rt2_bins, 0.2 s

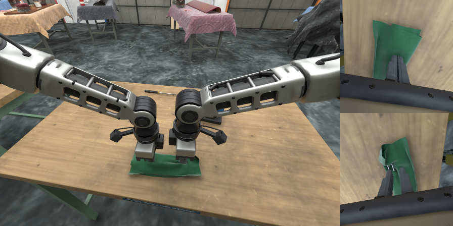R 366 -28 907, 0 0 -100, -100 5 0, 16. L 374 79 878, 0 0 -100, 100 -5 0, 1. Base. Camera 123 4 1318, 73 3 -68, 5 -100 0

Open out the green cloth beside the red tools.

0 118 130 126 128 128 128 213 128 128 128 128 128 128 242 128 128 128
